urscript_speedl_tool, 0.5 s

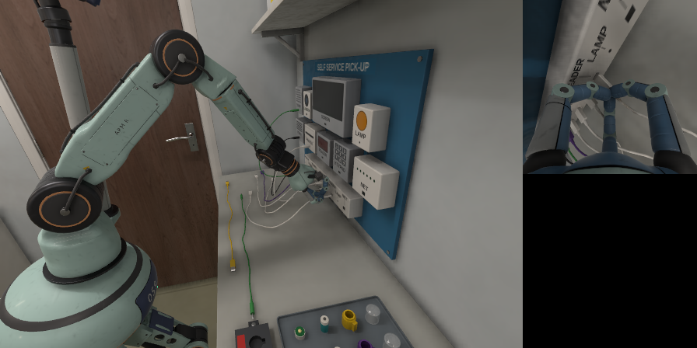R 169 430 714, 65 76 9, -75 65 -13, 0, tips 0 -7 130, 8 4 134, -7 4 134. Base. Camera 539, -4 42 91, 100 9 0

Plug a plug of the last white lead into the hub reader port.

speedl(in_tool([-0.002, -0.010, 0.008, 0.01, 0.00, 0.00]), a=5)
rq_move(250)
set_thumb([0.000, 0.000, -0.002])
set_index([-0.002, -0.002, -0.002])
set_middle([0.004, 0.000, -0.002])
set_base([0.000, 0.000, 0.000])
